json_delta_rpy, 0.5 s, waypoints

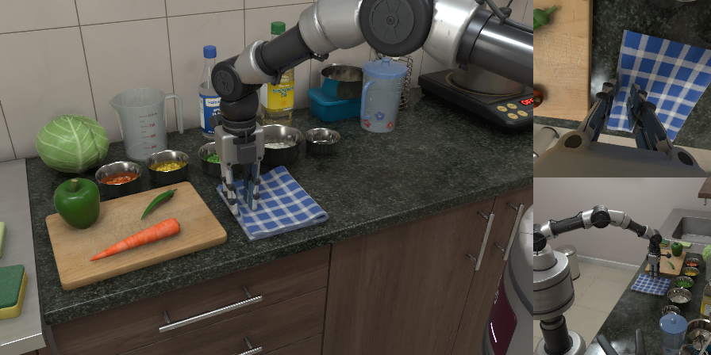R 645 -168 35, 0 0 -100, -72 -69 0, 26. Camera 290 625 610, 30 -80 -52, -93 -36 0

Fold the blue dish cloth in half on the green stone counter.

{"arm": {"position": {"x": -4.1, "y": 10.9, "z": 42.5}, "grip": 0.50}}
